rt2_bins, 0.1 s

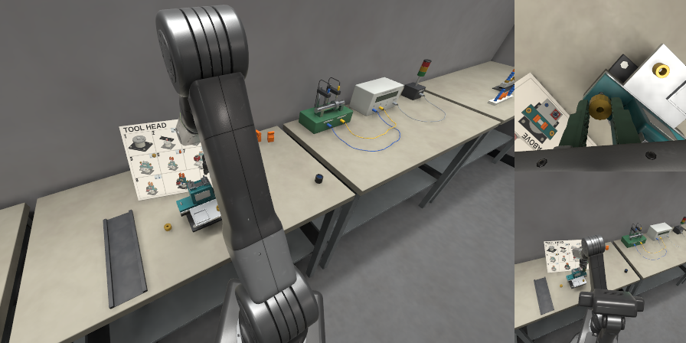R 473 230 148, 0 0 -100, -99 14 0, 24. Base. Camera -86 14 736, 72 10 -68, 14 -99 0

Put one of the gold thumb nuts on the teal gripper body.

0 128 128 127 128 128 128 255 128 128 128
